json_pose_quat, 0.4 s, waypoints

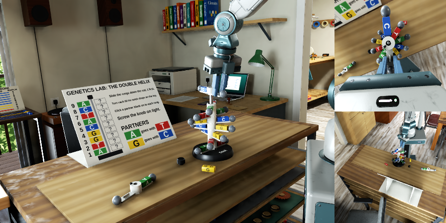R 442 -126 243, 20 -17 -96, -68 -74 -1, 17. Camera 182 803 401, 43 -88 -22, -90 -43 -6
{"arm": {"position": [0.442, -0.126, 0.243], "rotation": [0.044, 0.923, -0.360, 0.127], "gripper": 0.017}}

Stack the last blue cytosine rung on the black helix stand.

{"arm": {"position": [0.442, -0.124, 0.214], "rotation": [0.045, 0.924, -0.359, 0.126], "gripper": 0.000}}
